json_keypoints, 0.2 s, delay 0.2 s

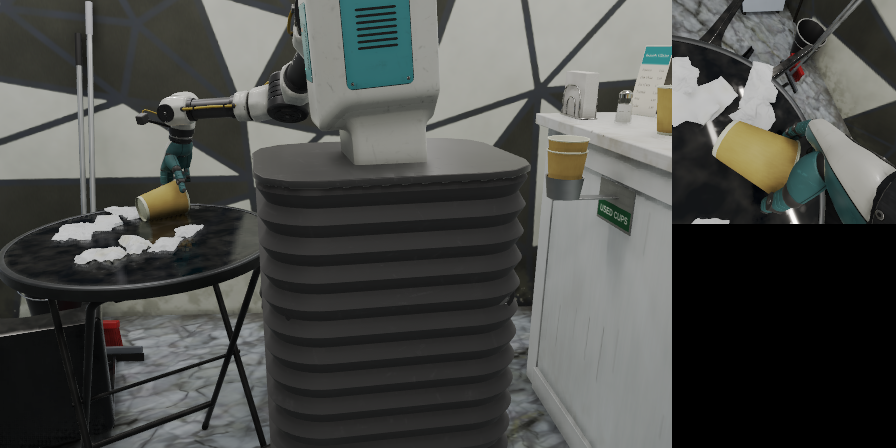R 377 -642 753, -12 45 -88, 44 -77 -45, 92, tips 15 -6 124, 23 100 125, 6 102 125, -10 40 67, -21 39 60. Base. Camera 175 904 1119, -13 -95 -29, -99 14 -1
{"arm": {"points": [391.4, -695.7, 858.8, 352.4, -598.1, 778.2, 402.1, -684.9, 727.2], "thumb": [14.8, -6.1, 124.1], "index": [23.3, 100.1, 125.2], "middle": [5.8, 102.4, 124.9], "ring": [-10.2, 39.9, 66.6], "little": [-21.5, 38.9, 59.7]}, "base": [0.0, 0.0, 0.000]}

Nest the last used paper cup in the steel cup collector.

{"arm": {"points": [389.8, -692.3, 851.9, 356.5, -604.9, 765.0, 395.1, -672.5, 725.9], "thumb": [14.9, 4.3, 125.0], "index": [23.4, 92.9, 125.7], "middle": [6.4, 96.6, 125.2], "ring": [-10.3, 39.9, 64.5], "little": [-20.9, 38.8, 58.1]}, "base": [0.0, -0.1, 0.000]}
